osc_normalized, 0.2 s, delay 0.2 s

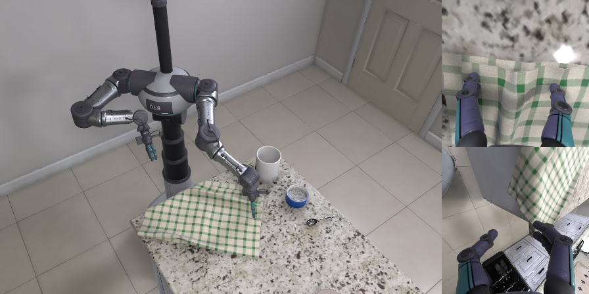R 274 3 1015, 48 34 -81, 60 55 59, 44, tips 0 -28 96, 8 27 97, -8 27 97. L 363 449 926, -3 21 -98, 100 2 -3, 83, tips 0 50 96, 8 -50 97, -8 -49 97. Camera 1253 469 2186, -68 -12 -73, -19 98 1

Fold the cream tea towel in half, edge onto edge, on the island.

[0.002, 0.001, -0.003, 0.000, 0.000, 0.000, -0.07, 0.000, 0.000, 0.000, 0.000, 0.000, 0.000, 0.000, 0.000, 0.000, 0.029, -0.007, 0.165, 0.020, -0.009, -0.056, -1.00, 0.000, 0.000, 0.000, 0.000, 0.000, 0.000, 0.000, 0.000, 0.000]
